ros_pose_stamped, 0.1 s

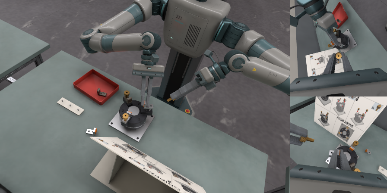R 601 46 155, 52 33 -79, 54 -84 0, 11. L 547 149 225, 50 -52 -69, -72 20 -67, 24. Base. Camera 1063 237 805, -58 -25 -77, -52 84 12
right_pose: {position: {x: 0.6009, y: 0.0458, z: 0.1553}, orientation: {x: -0.907, y: -0.266, z: -0.312, w: 0.091}}
right_gripper: {position: 0.0108}
left_pose: {position: {x: 0.5475, y: 0.1489, z: 0.2247}, orientation: {x: -0.502, y: 0.770, z: -0.387, w: 0.075}}
left_gripper: {position: 0.0239}
base: {forward: 0.0000, left: 0.0000, turn_left: 0.000}

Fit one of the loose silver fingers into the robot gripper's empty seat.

right_pose: {position: {x: 0.6007, y: 0.0460, z: 0.1539}, orientation: {x: -0.907, y: -0.266, z: -0.312, w: 0.091}}
right_gripper: {position: 0.0001}
left_pose: {position: {x: 0.5473, y: 0.1492, z: 0.2248}, orientation: {x: -0.502, y: 0.770, z: -0.388, w: 0.075}}
left_gripper: {position: 0.0004}
base: {forward: 0.0000, left: -0.0001, turn_left: 0.000}
